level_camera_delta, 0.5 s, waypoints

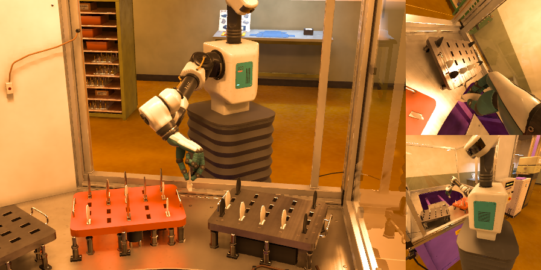R -39 629 1336, 2 95 -30, 100 0 6, 2, tips 15 38 124, 24 54 126, 6 55 125, -10 42 56, -22 42 51. Base. Camera 879, 0 35 94, 100 0 0

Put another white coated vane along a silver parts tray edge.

R699500523499539497498t502513495i498492497m500494498r500500500l500500499 B500500500
